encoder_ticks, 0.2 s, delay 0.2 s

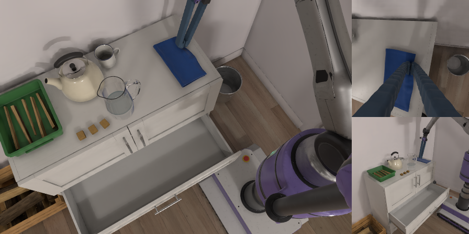R joints 3 52 90 25 42 -24, 807 72 881, -1 28 -96, 2 -96 -28, 0. Torso joints 255. Camera 94 528 2021, 32 -19 -93, -50 -87 1
2085,2642,3067,2331,2528,1779,0,255

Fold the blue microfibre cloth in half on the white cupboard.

2077,2642,3068,2334,2526,1784,0,255
